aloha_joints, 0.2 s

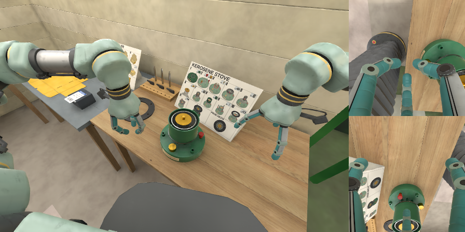R joints 104 47 -95 115 -115 110 78, 442 -222 259, 0 0 -100, -69 72 0, 142, tips 0 -82 147, 71 40 147, -71 40 147. L joints 107 52 -97 129 -112 107 55, 379 217 259, -1 0 -100, 98 22 -1, 26, tips 0 21 146, 18 -10 147, -18 -10 147. Torso joints 404. Base. Camera 107 11 640, 68 14 -72, 20 -98 0
[1.873, 0.900, -1.696, 2.250, -1.949, 1.869, 0.958, 0.18, 0.000, 0.021, 0.146, 0.018, -0.010, 0.147, -0.018, -0.010, 0.147, 1.814, 0.825, -1.663, 2.014, -2.008, 1.919, 1.369, 1.00, 0.000, -0.082, 0.147, 0.071, 0.040, 0.147, -0.071, 0.040, 0.147, 0.404, 0.000, 0.000, 0.000]

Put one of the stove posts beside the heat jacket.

[1.873, 0.906, -1.696, 2.253, -1.949, 1.868, 0.955, 0.18, 0.000, 0.021, 0.146, 0.018, -0.010, 0.147, -0.018, -0.010, 0.147, 1.816, 0.822, -1.661, 2.017, -2.009, 1.921, 1.375, 1.00, 0.000, -0.082, 0.147, 0.071, 0.040, 0.147, -0.071, 0.041, 0.147, 0.404, -0.005, 0.019, -0.043]
